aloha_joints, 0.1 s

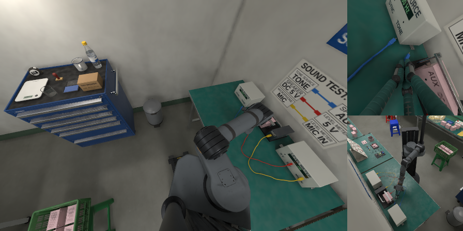R joints -34 79 88 80 -9 -56 110, 686 -281 17, 78 -36 -51, 47 -21 86, 3. Torso joints 834. Base. Camera 6 187 853, 51 14 -85, 26 -97 0
[-0.593, 1.377, 1.532, 1.394, -0.158, -0.974, 1.927, 0.03, 0.834, 0.000, 0.000, 0.000]

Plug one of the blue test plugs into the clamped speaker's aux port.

[-0.615, 1.400, 1.526, 1.414, -0.138, -0.991, 1.922, 0.00, 0.834, 0.000, 0.000, 0.000]
